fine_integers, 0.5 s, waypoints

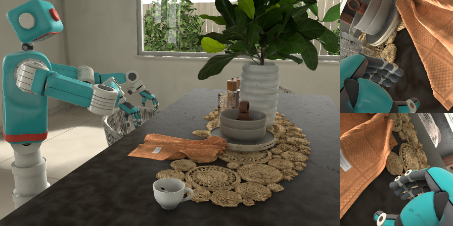R 372 -118 127, 2 -2 -100, 70 -71 3, 30, tips 9 11 82, 14 51 83, 2 51 83, -8 52 81, -18 53 72. L 518 75 123, 2 -1 -100, -79 61 -2, 30, tips 10 -11 82, 14 -51 83, 3 -51 83, -8 -52 80, -18 -53 72. Camera -2 -1212 480, 42 87 -26, 90 -43 0
37247,-11819,12655,28827,11855,178,3017,947,1121,8172,1379,5137,8277,247,5119,8275,-784,5183,8052,-1795,5277,7179,51780,7508,12325,-13799,28125,-305,3023,993,-1097,8213,1383,-5110,8313,270,-5110,8284,-823,-5192,8043,-1817,-5274,7196

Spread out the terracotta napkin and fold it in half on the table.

37247,-11738,2653,28822,11852,192,3005,956,1106,8172,1376,5141,8275,252,5071,8270,-781,5186,8050,-1753,5222,7167,51950,7612,2489,-13806,28148,-290,3024,1002,-1072,8215,1385,-5105,8315,268,-5100,8284,-825,-5141,8031,-1861,-5293,7243
